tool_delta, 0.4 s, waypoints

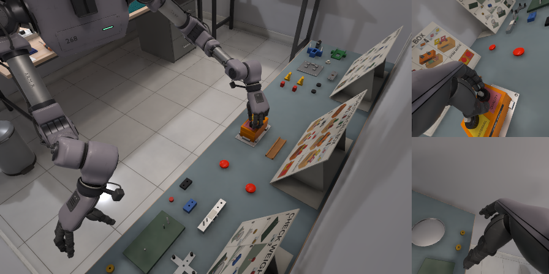R -311 681 298, 6 99 -9, -76 -2 -65, 96, tips 15 -12 123, 26 105 124, 5 106 125, -16 106 122, -40 102 103. L 184 830 862, -1 100 0, -31 0 95, 35, tips 15 -22 124, 23 -72 126, 5 -72 126, -11 -40 66, -27 -38 59. Base. Camera 1720, -2 73 68, 100 2 0

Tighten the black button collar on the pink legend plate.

R500500500500500500500 L500497500501500398499t500500500i500500500r500500500l500500500 B500500500
